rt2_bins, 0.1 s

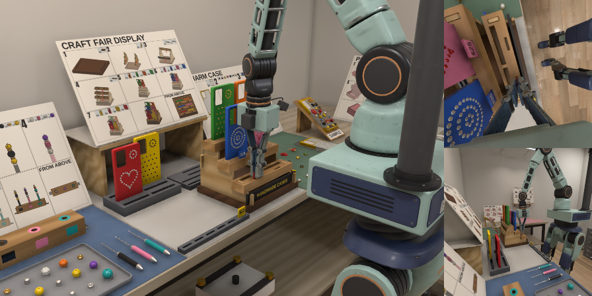R 386 -48 97, 0 -1 -100, -100 0 0, 3. Base. Camera -320 854 575, 64 -69 -34, -73 -68 0

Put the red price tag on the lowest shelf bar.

0 128 128 128 128 128 127 224 128 128 128
